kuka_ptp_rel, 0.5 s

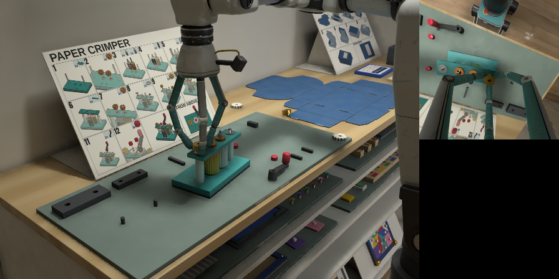R joints 97 14 -86 117 95 -92 21, 435 108 110, -2 2 -100, 13 99 1, 26, tips 0 -19 200, 17 10 200, -17 10 200. Torso joints 306. Base. Camera -152 692 485, 63 -66 -40, -72 -69 -1

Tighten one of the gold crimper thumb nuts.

PTP_REL {A1 0.78, A2 0.36, A3 -0.74, A4 1.08, A5 -0.57, A6 1.06, A7 40.48}
GRIP(6.7)
SET_thumb({thumb_x 0.0, thumb_y 8.8, thumb_z -2.6})
SET_index({index_x -11.2, index_y -5.9, index_z -3.8})
SET_middle({middle_x 11.0, middle_y -6.6, middle_z -4.0})
